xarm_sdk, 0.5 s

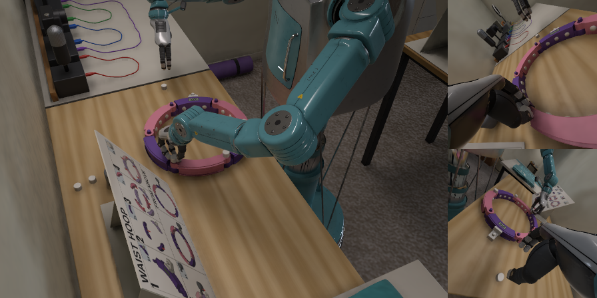R 411 -300 126, 0 -1 -100, 17 98 -1, 53, tips 15 13 125, 21 80 125, 4 81 126. L 464 91 56, -1 1 -100, -50 87 1, 12, tips 16 -32 124, 21 -58 124, 3 -60 124. Base. Camera 555 922 897, -20 -68 -70, -96 27 0
right.set_servo_cartesian([411.5, -299.8, 126.1, -179.7, -0.1, 170.0])
right.set_gripper_position(465)
right.move_thumb(15.2, 12.9, 124.5)
right.move_index(21.2, 80.2, 125.4)
right.move_middle(4.4, 80.7, 125.7)
left.set_servo_cartesian([464.3, 91.3, 55.5, 179.2, 0.0, -150.3])
left.set_gripper_position(106)
left.move_thumb(16.2, -31.9, 123.8)
left.move_index(21.4, -57.7, 124.5)
left.move_middle(3.4, -60.0, 124.5)
base.move(0.0, 0.0, 0.0)

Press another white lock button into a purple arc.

right.set_servo_cartesian([411.2, -300.0, 126.6, -179.6, -0.1, 170.0])
right.set_gripper_position(464)
right.move_index(21.1, 80.4, 125.4)
right.move_middle(4.4, 80.8, 125.7)
left.set_servo_cartesian([463.6, 92.4, 58.4, 179.3, -1.1, -150.3])
left.set_gripper_position(3)
left.move_thumb(14.5, -39.3, 122.1)
left.move_index(20.9, -55.5, 124.2)
left.move_middle(4.0, -56.5, 124.1)
